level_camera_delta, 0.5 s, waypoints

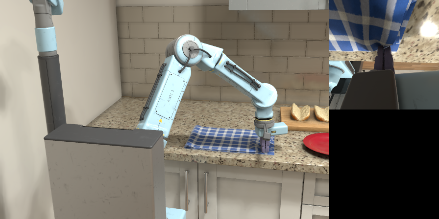R 337 609 1352, 6 100 0, 99 -6 8, 1. Base. Camera 1541, -1 32 95, 100 3 0

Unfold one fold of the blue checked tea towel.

R491475503500501500499
